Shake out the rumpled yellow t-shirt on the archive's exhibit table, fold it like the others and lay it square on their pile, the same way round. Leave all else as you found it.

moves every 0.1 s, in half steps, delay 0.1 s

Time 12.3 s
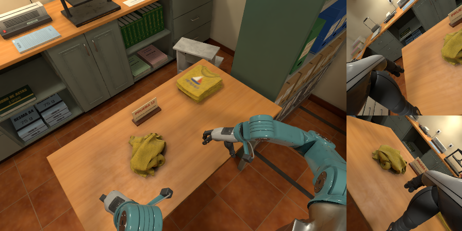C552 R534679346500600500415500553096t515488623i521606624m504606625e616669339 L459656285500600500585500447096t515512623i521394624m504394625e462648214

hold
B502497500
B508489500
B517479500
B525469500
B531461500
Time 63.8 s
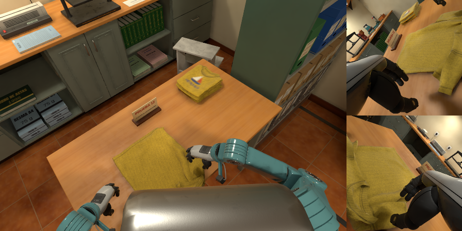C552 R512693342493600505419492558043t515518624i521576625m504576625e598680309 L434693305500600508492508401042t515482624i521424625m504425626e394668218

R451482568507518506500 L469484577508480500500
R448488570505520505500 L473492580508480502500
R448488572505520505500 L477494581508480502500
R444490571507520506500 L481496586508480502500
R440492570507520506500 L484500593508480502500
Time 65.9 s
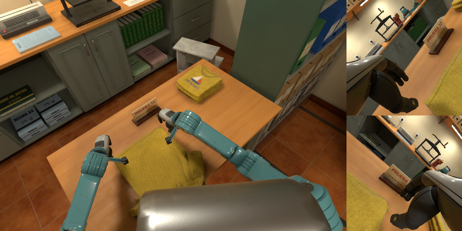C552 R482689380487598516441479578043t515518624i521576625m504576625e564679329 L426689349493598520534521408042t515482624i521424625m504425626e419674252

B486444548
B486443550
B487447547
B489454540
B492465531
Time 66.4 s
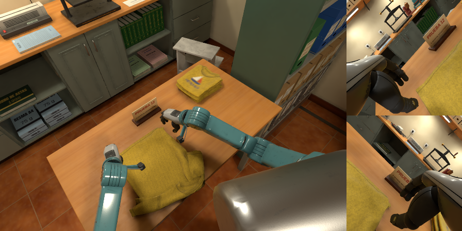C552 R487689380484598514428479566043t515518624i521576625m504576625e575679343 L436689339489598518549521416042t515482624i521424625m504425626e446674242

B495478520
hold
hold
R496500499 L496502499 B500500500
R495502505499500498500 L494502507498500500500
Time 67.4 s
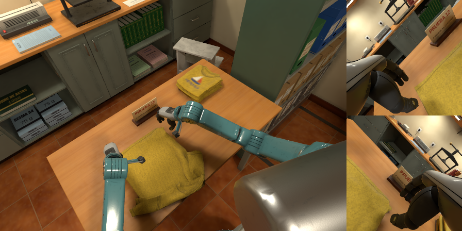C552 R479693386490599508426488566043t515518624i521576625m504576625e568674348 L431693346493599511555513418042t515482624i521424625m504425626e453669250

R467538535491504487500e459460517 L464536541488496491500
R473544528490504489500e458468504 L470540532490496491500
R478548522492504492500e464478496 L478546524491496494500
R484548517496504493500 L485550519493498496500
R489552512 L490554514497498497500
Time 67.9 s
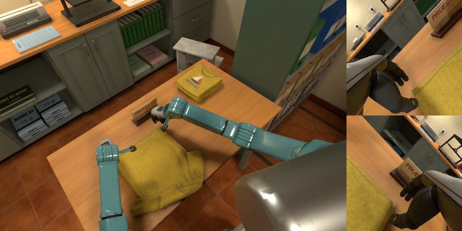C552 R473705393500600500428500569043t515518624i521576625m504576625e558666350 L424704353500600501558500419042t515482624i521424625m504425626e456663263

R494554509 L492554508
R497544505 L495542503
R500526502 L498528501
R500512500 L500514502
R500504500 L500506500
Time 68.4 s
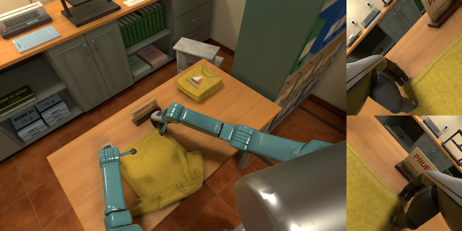C552 R472714394500600501428500570043t515518624i521576625m504576625e556667348 L423714355501600500559500419042t515482624i521424625m504425626e459663265

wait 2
Rt500501500
R500502500 L500502500
R500504500 L500504500
R500506500 L500506500
R500506500 L500506500
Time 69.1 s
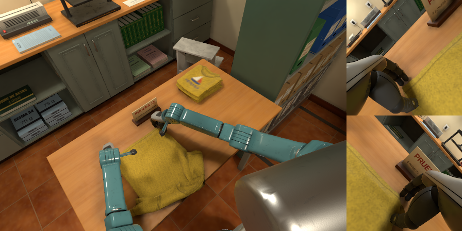C552 R472714394500600501428500570042t515518624i521576625m504576625e556667348 L423714354501600501559500419042t515482624i521424625m504425626e459663265

R500506500 L500508500
hold
Rt501500501
R500508500
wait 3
Rt500505500i500496500m500497500 Lt500497500i500504500m500505500
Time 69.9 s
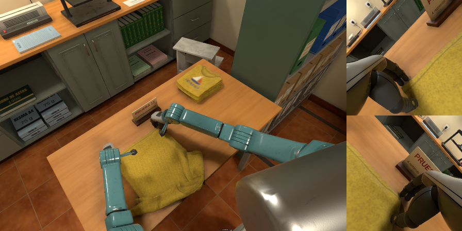C552 R472714394500600500428500570042t515519625i521576625m504576625e556667348 L423715354501600500559500419042t515481624i521424625m504425626e459663265

Rt500506499i500495500m500496500 Lt500495500i500505500m500506500
Rm500496500 Li500505500
R500508502t500506499i500495500m500496500 Li500505500m500506500
R500506502i500495500m500496500 Lt500496500i500505500m500506500
Rm500496500 Lt501495500i500505500m500506500
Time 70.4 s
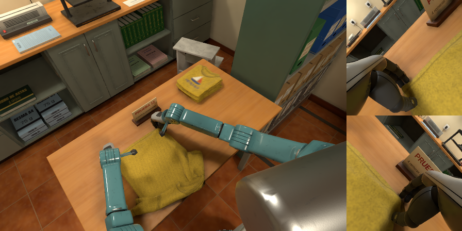C552 R472714394501600500428500570031t515523624i521568625m504570625e556667348 L423715354501600500559500419031t515479624i521432625m504433626e459663265

Ri500495500m500496500 Li500505500m500506500
Rt501504500i500495500m500496500 Lt501494500i500505500m500506500
R500508502i500495500m500496500 Lt500494500i500505500m500506500
Ri500495500m500496500 Lt500494500i500505500m500506500
Rt500504500i500495500m500496500 Lt500494500i500506500m500506500
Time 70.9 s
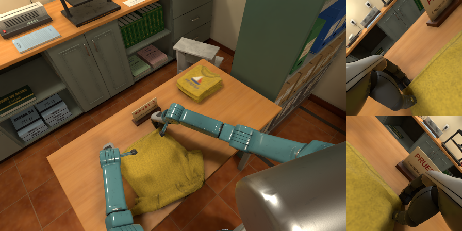C552 R472714394500600500428500570023t515525624i521562625m504564625e556667348 L423715354501600500559500419018t515474625i521439626m504442626e459663265

Rt500505500i500495500m500496500 Lt501493500i500506500m500506500
Ri500495500m500496500 Lt501493500i500506500m500506500
Rt500506500i500494500m500496500 Lt501493499i500506499m500507499
Rt501506500i500494500m500496500 Lt500492499i500506499m500506499
Rt501506500i500494500m500496501 Lt500492499i500506499
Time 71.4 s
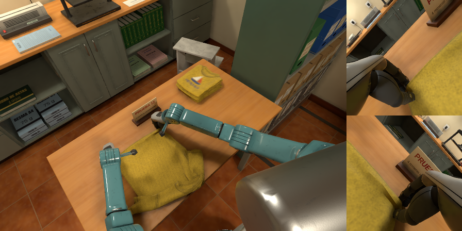C552 R472714394500600500428500570012t514529625i521554626m504558625e556667348 L423715354501600500559500419003t515467625i521448625m504451626e459663265

R501506502t501507500i500493499m500496500 Lt500498500
Rt500502499i500493498m500495500 Li500504499
R500508502m500494499 Lt501493499i500502500m500503499
Rm500495500 Lt502482495i499508497m501506497
Rm500495500 Lt503471489i498515493m501510495
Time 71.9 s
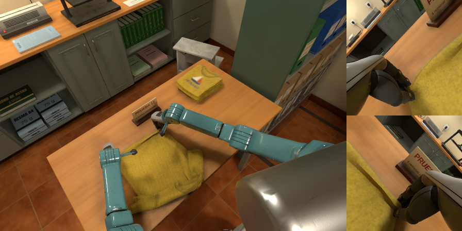C552 R472714394500600500428500570006t515530624i522549625m504552626e556667348 L423714355501600501559500419001t515467625i522450626m504452626e459663265

Rt501503500i499499500 Lt504465485i497520490m502512493
R502508500t502515497i498492497m500496498
Rt503526491i498485493m501493495
Rt504533487i498480490m501490494
Lm503510494
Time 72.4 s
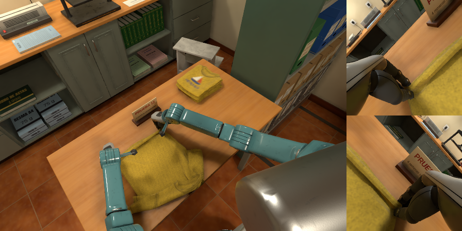C552 R472714394500600501428500570001t515532624i520548625m505549625e556667348 L423715354501600501559500419000t515464625i522450625m502453625e459663265

hold
Ri498480490
Rt504531487m500490495
hold
Rt504532487
hold
R500504502498500500500 L498502500
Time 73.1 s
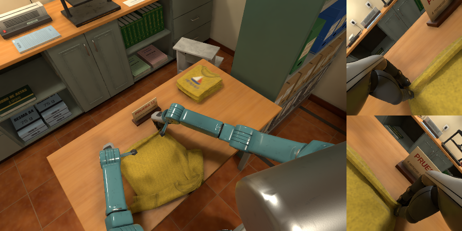C552 R472714394500600501428500570000t515533624i521547625m506548625e556667348 L423715354501600501559500419000t515464625i522450625m503453626e459663265

R500496502m499490494 L498492500
R502482500 L500476498500500502500
R505464497 L505458495
R508452494503498503500t504533487m502492496 L510452492501502502500
R510450492507498506500t503533486 L512454486505502505500
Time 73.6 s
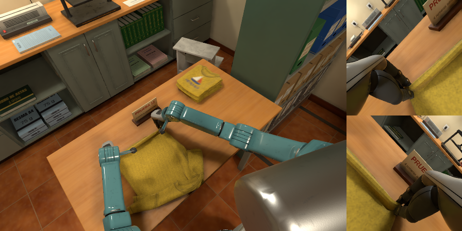C552 R473707393500600501428499569000t515533625i521548625m503544623e558667349 L424707354499600501558501419000t515464625i522450625m503453626e457664263

R513454489506498508500 L512456482509502506500
R515454487506498508500m502493496 L515452481509502506500
R513460489506498508500 L512460482507500506500
R512472493 L510472486505500503500
R507484496501500502500 L504488491
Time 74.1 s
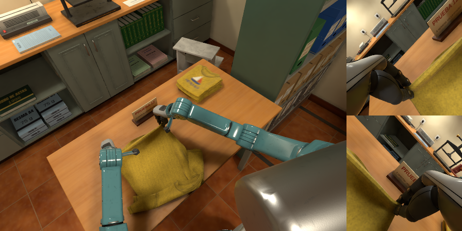C552 R476697391493600506427491568000t516534625i521548625m504545624e564670350 L427697349494600508557510419000t515464625i522450625m503453626e454667255

hold
L500500500
hold
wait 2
R503494497502498500500 L505492497501502502500
R506486491503498503500 L510482494503502503500
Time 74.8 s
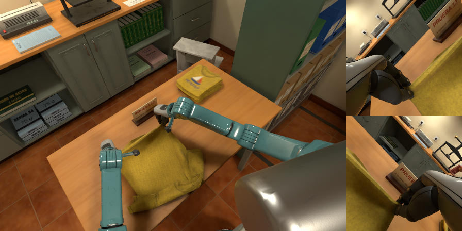C552 R476695390493599507427490568000t516534625i521548625m504545624e565670350 L428696349494599508557510418000t515464625i522450625m503453626e454668254

R509478488503498505500 L513476487505502503500
R512474486505498505500 L512472482507502504500
R515466481506498508500 L515464479507502504500
R520458476508498508500 L520454478509504506500
R525444471510496511500 L525444473513504507500
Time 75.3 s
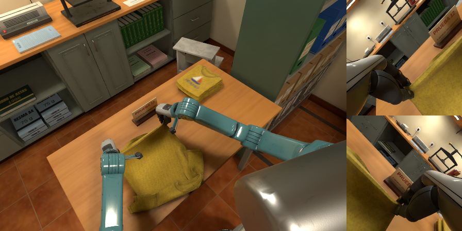C552 R480688386487598512427482566000t516534625i521548625m504545624e570673351 L431687345490598515554518418000t515464625i522450625m503453626e452670249

R528434468509494513500 L528438470515504508500
R530428468511494513500 L529432466514506510500e483500467
R530424468511494513500t503532486 L529428466514506510500e482496471
R528422468511496513500 L529426464514506510500e485494476
R528422468511496513500 L529424464515504508500e488492483
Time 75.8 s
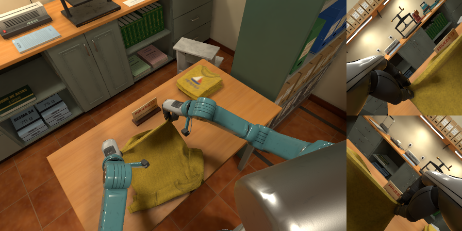C552 R487668378474594521427467560000t516534625i521548625m504545624e576674352 L439669336483594529548534419000t515463625i522450626m503453626e449670241

R526422467511498513500e507486514 L529422466515502508500
R525422465509498513500 L528422470515502508500
R524420467509498513500 L527422472513502507500
R526418469509498513500 L525422473513502507500
R525418473510498511500 L523418473512502509500
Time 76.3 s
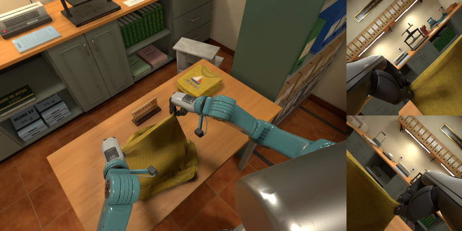C552 R493647370463588529431453554000t516534625i522548625m504545624e576670356 L446648329477588541544547423000t515463625i522450626m503453626e446666241

R524418477510498511500 L521416474514502510500
R520420478509496513500 L520416478515502508500
R515420481509498513500m501492495 L519418480513502507500
R514420485509498513500 L516416483513502507500
R514416485508500510500 L514412485513502507500
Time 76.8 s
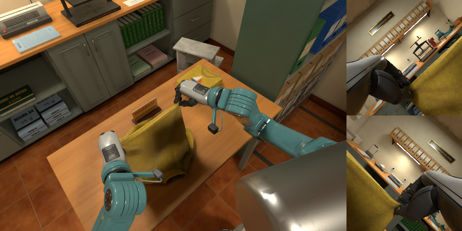C552 R498626365453580536436441548000t516535625i522549625m504545624e570662360 L451626323471580552538559429000t515463625i522450626m503453626e443658247

R513416487508500510500 L512414484511500507500
R511420488508500510500 L508420483511500507500
R511432490508500510500 L507432489511500505500
R510444494506500508500 L508442494509500504500
R507454496504500507500 L505452497507500504500e493464513
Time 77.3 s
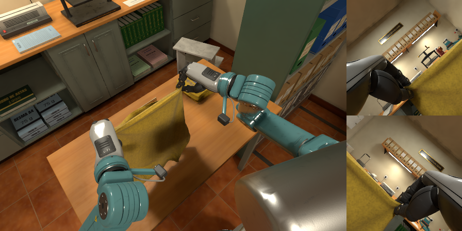C552 R501607362446574541441432544000t516535625i522549625m504545624e563650363 L453606320468574560535568435000t515463625i522450626m503453626e441646254

R502462499503500505500 L503460497505500503500
R500470500503500505500 L501470496505500503500
R500476500 L500478498
R500486500 L500488500
hold
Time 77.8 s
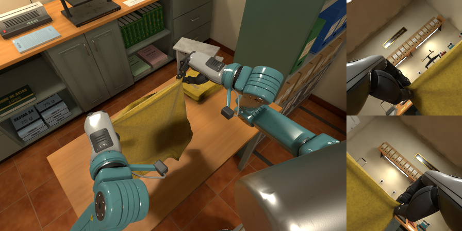C552 R501599362444571542443430543000t516535625i522549625m504545624e560644364 L453599320466571562534571438000t515463625i522450626m503453626e440641255

R500500500 L500500500
hold
hold
hold
hold
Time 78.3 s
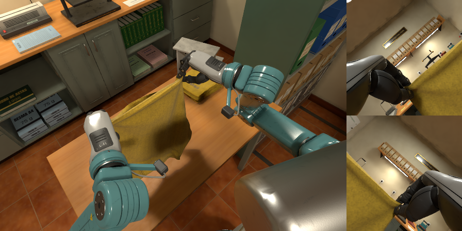C552 R501599362444571542443430543000t516535625i522549625m504545624e560644364 L453599320466571562534571438000t515463625i522450626m503453626e440641256

hold
hold
hold
hold
hold
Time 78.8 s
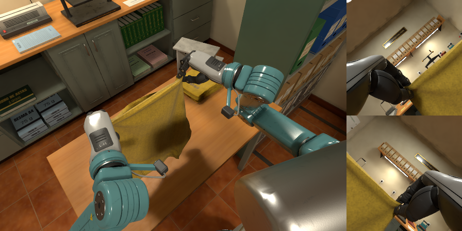C552 R501599362444571543443430543000t516535625i522549625m504545624e560644364 L453599320466571562534571438000t515463625i522450626m503453626e440641256

hold
hold
hold
hold
hold
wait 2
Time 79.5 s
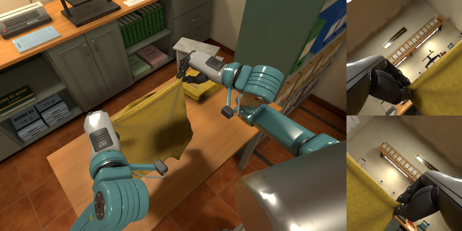C552 R501599362444571543443430543000t516535625i522549625m504545624e560644364 L453599320466571562534571438000t515463625i522450626m503453626e440641256

hold
hold
hold
hold
hold
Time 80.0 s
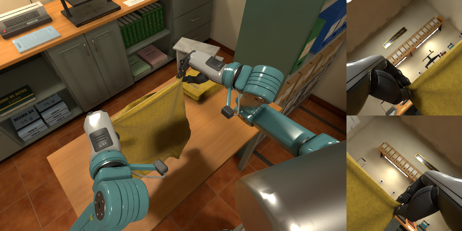C552 R501599362444571543443430543000t516535625i522549625m504545624e560644364 L453599320466571562534571438000t515463625i522450626m503453626e440641256

hold
hold
hold
hold
hold
hold
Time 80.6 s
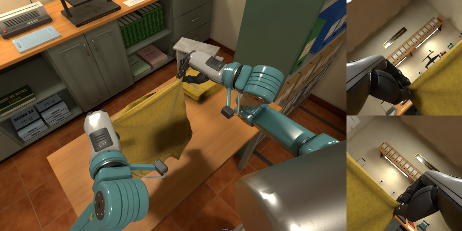C552 R501599362444571542443430543000t516535625i522549625m504545624e560644364 L453599320466571562534571438000t515463625i522450626m503453626e440641256

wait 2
B499500500
B490500500
B476500500
B461501499
B450501499
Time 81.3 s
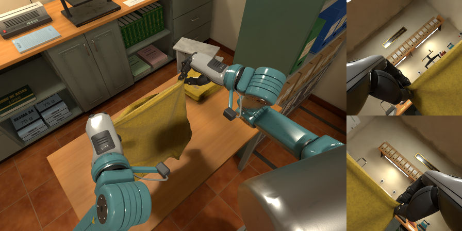C552 R505600357444571542443430543000t516535625i522549625m504545624e567644357 L457599316466571562534570437000t515463625i522450626m503453626e446641249

B445501499
B445500500
B450500500
B459501500
B473501499
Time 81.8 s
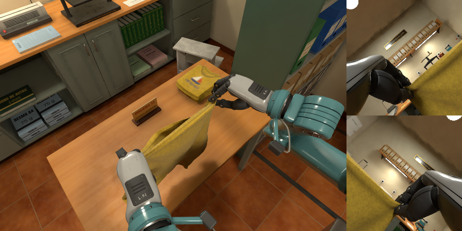C552 R525599335444571543443429543000t516535625i522549625m504545624e585644335 L477599293466571562533571438000t515463625i522450626m503453626e464641228

B488500500
hold
hold
hold
hold
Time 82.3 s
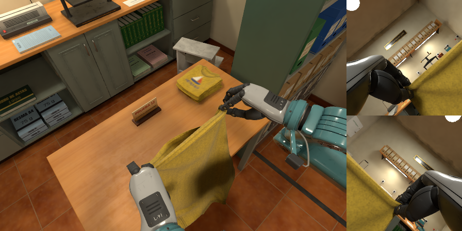C552 R527599332444571543443430543000t516535625i522549625m504545624e587644333 L479599290466571562534570437000t515463625i522450626m503453626e466641225

hold
hold
L500500500
hold
hold
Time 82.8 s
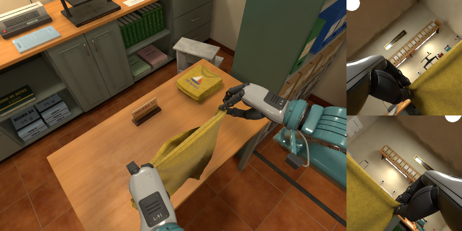C552 R527599331444571543443430543000t516535625i522549625m504545624e587644333 L479599290466571562533571438000t515463625i522450626m503453626e466641225

hold
hold
hold
hold
hold
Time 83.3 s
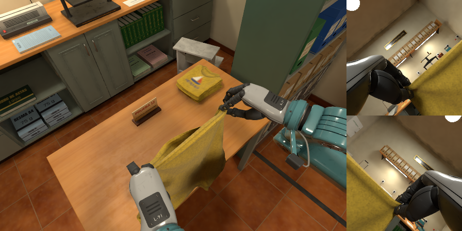C552 R527599331444571543443430543000t516535625i522549625m504545624e587644333 L480599290466571562533571438000t515463625i522450626m503453626e466641225

hold
hold
hold
hold
hold
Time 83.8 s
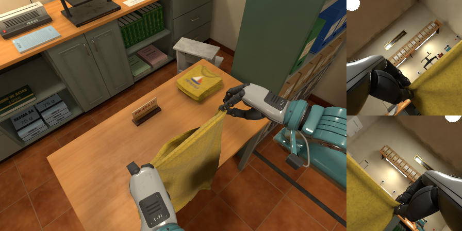C552 R527599331444571543443430543000t516535625i522549625m504545624e587644333 L480599290466571562533571438000t515463625i522450626m503453626e466641225

hold
hold
hold
hold
hold
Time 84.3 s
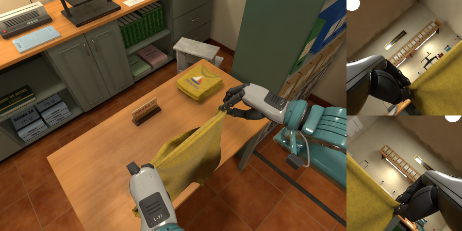C552 R527599331444571543443430543000t516535625i522549625m504545624e587644333 L480599290466571562533571438000t515463625i522450626m503453626e466641225

hold
hold
hold
hold
hold
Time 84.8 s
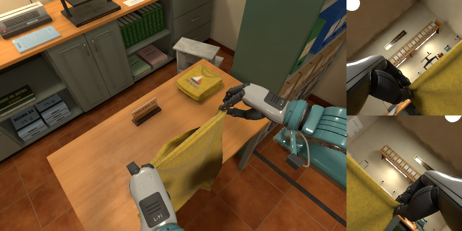C552 R527599331444571543443430543000t516535625i522549625m504545624e587644333 L480599290466571562533571438000t515463625i522450626m503453626e466641225

hold
hold
hold
hold
hold
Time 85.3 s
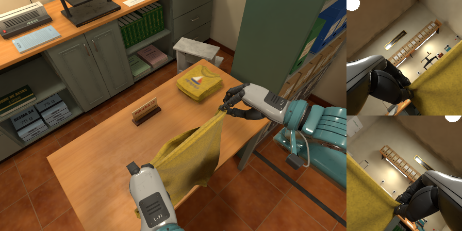C552 R527599331444571543443430543000t516535625i522549625m504545624e587644333 L480599290466571562533571438000t515463625i522450626m503453626e466641225

hold
hold
hold
hold
hold
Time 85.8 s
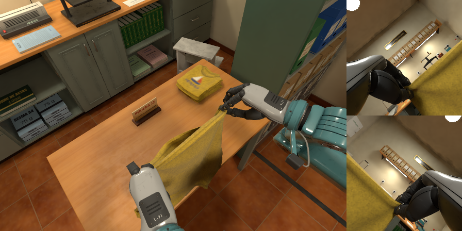C552 R527599331444571543443430543000t516535625i522549625m504545624e587644333 L480599290466571562533571438000t515463625i522450626m503453626e466641225

hold
hold
hold
hold
hold
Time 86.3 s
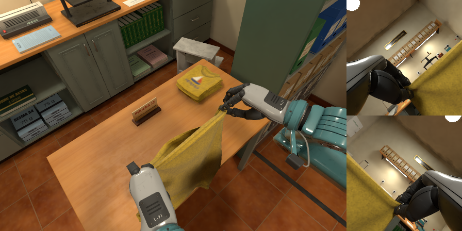C552 R527599331444571543443430543000t516535625i522549625m504545624e587644333 L480599290466571562533571438000t515463625i522450626m503453626e466641225

hold
hold
hold
hold
hold
